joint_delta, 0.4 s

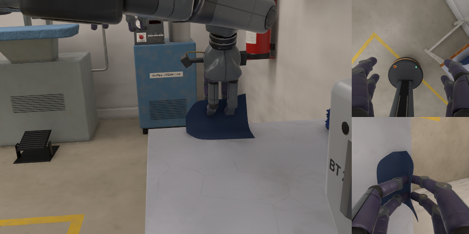R joints 90 98 -99 106 -79 64 139, 532 -430 57, 26 25 -93, 66 66 36, 0, tips 22 -11 175, 22 8 174, -22 7 174, -22 -10 175. L joints 105 21 -88 87 -77 98 -23, 531 -67 253, 0 0 -100, 0 -100 0, 151, tips 22 88 176, 22 -88 176, -22 -88 176, -22 88 176. Torso joints 513. Camera -180 -934 330, 70 64 -32, 66 -75 -4

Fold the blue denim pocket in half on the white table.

R495545487514536461454500t500510496i500488495m500488494r500513494 L501500501502500500503500
